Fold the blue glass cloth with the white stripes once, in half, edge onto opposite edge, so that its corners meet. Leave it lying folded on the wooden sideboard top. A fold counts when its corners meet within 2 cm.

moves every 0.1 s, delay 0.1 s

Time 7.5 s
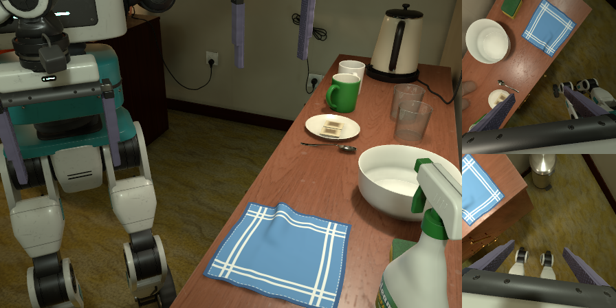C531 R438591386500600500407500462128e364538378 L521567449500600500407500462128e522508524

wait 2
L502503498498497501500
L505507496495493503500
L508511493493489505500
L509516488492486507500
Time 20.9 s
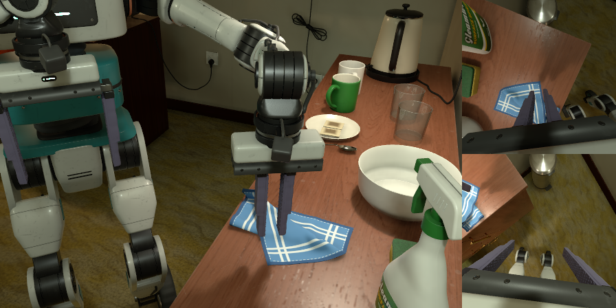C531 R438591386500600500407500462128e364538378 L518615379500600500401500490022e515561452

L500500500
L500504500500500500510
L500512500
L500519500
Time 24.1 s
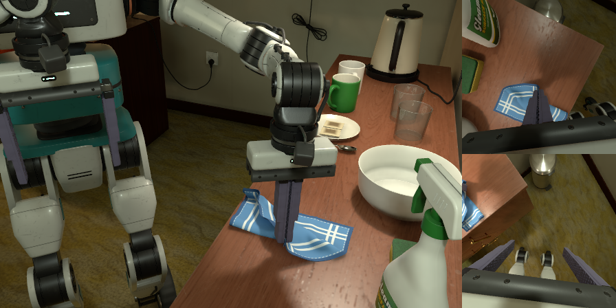C531 R438591386500600500407500462128e364538378 L524618381497600491403496478002e520564461

L509481506491486504500
L510483506491486504500
L511485506491486505500
L511487507491486505500
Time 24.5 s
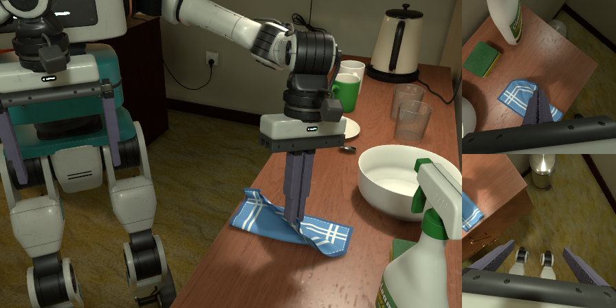C531 R438591386500600500407500462128e364538378 L528611383496597478409487461003e524564469

L512489507490486504500
L513490507490486504500
L513493508491486504500
L513495508491486504500
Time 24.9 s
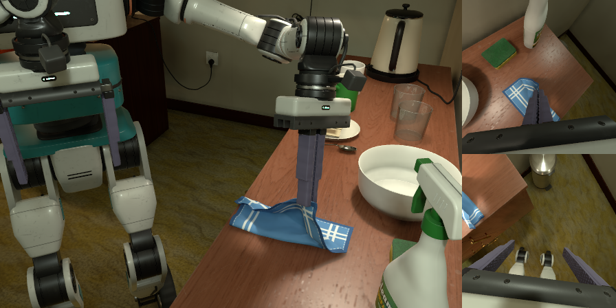C531 R438591386500600500407500462128e364538378 L533606387496593463421474445003e528565482

L514498508490486504500
L514500509490486504500
L514502509491486504500e504493532
L514504508491486504500
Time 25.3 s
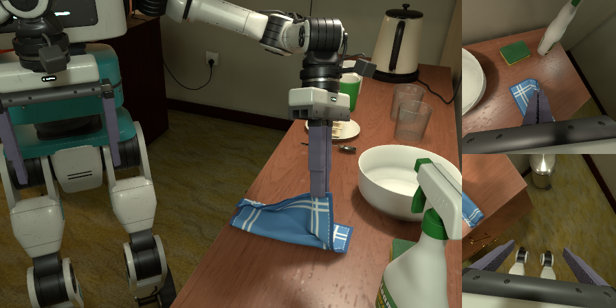C531 R438591386500600500407500462128e364538378 L540606391502585448438460433003e530564499

L514507508490486504500
L513509508490487504500
L512510508492488503500
L510509506494490503500
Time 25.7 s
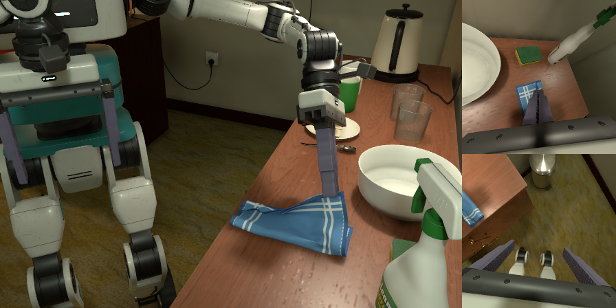C531 R438591386500600500407500462128e364538378 L545609394508578438453448429003e530561509

L505505503496495502500
L502502501499498500500
hold
hold
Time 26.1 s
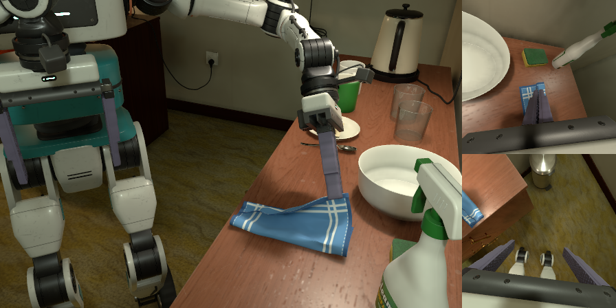C531 R438591386500600500407500462128e364538378 L548611395511575435459444428003e530559514

hold
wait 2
L504509504498497503500
L509518508496495506500
L511522509495495507500
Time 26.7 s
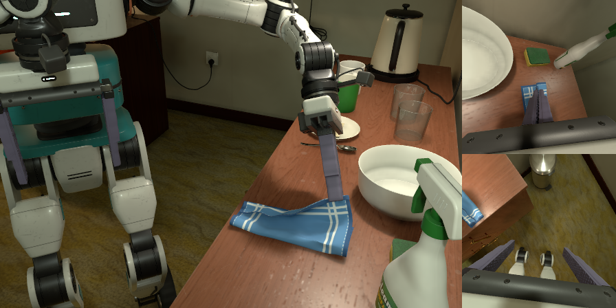C531 R438591386500600500407500462128e364538378 L549614396511574434463441428003e530559514

L510523508496495506500
L508520506
L506516504500499501500
L503509502
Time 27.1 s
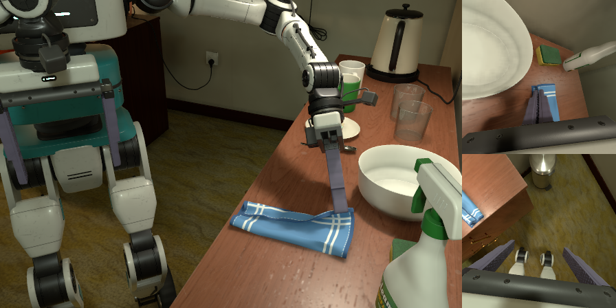C531 R438591386500600500407500462128e364538378 L553623400509572431471436429003e529559518

L501503500
hold
hold
L500500500500500500520
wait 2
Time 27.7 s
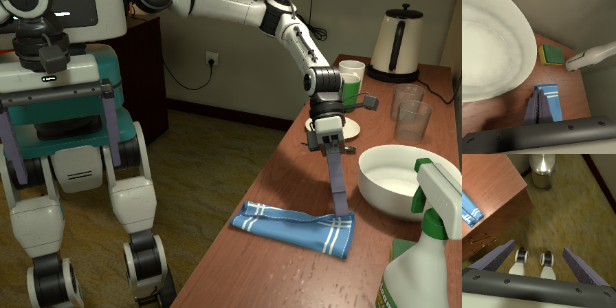C531 R438591386500600500407500462128e364538378 L553624400509572432472436429003e529560517

hold
hold
hold
L500499501
L499493504
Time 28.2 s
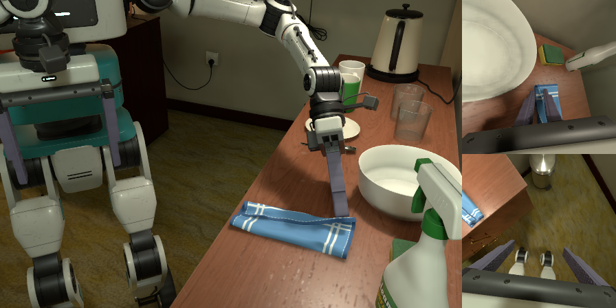C531 R438591386500600500407500462128e364538378 L553624400509572432472436429023e529560517

L498485508
L495476512
L493473512
L495483507
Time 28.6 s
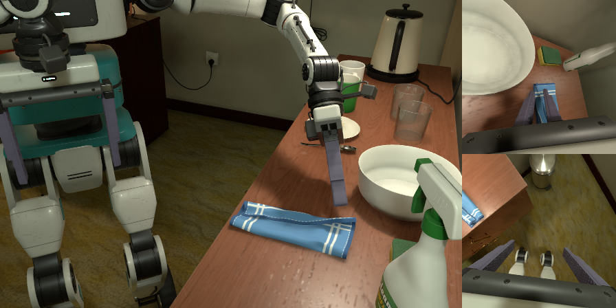C531 R438591386500600500407500462128e364538378 L552618403510572431472436429023e530552521

L498495502
hold
hold
L492499498504500501506
